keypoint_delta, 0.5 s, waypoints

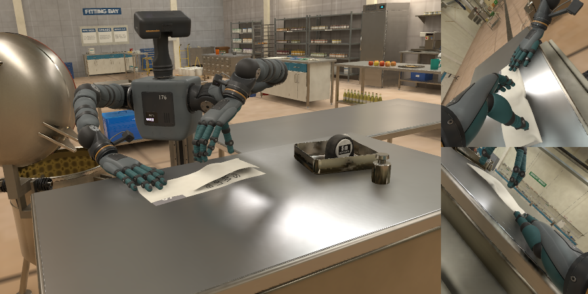R -214 389 909, 30 92 -25, 70 -39 -60, 30, tips 56 104 75, 27 143 97, 4 154 102, -18 145 98, -40 123 86. L -27 287 945, 0 100 -4, 77 3 63, 89, tips 15 5 125, 21 -99 126, 4 -99 126, -13 -99 121, -28 -99 105. Camera 1509, -1 28 96, 100 4 0

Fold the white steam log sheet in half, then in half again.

R501503500500500500494505505t499500500i500498502m500496504r500498501l500500500 L459501462474499532526500475t500500500i500499500m500499500r500499500l500499500
